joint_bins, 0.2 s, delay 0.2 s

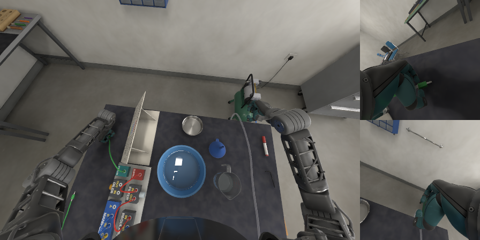R joints -7 45 6 127 34 -78 39, 469 -348 290, 4 16 -99, 97 -24 0, 12, tips 17 28 107, 17 66 107, 7 44 74, -10 41 66. L joints 30 44 -52 61 -137 98 -44, 403 494 16, -17 -13 -98, 61 -79 0, 11, tips 18 -28 107, 17 -66 108, 6 -43 74, -10 -40 66. Torso joints 467. Base. Head 0 69. Camera 216 0 855, 36 0 -93, 0 -100 0

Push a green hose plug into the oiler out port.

128 128 128 128 128 128 128 31 128 128 128 128 128 128 128 128 128 128 128 128 128 128 128 128 128 128 128 31 128 128 128 128 128 128 128 128 128 128 128 128 128 128 128 128 128 128
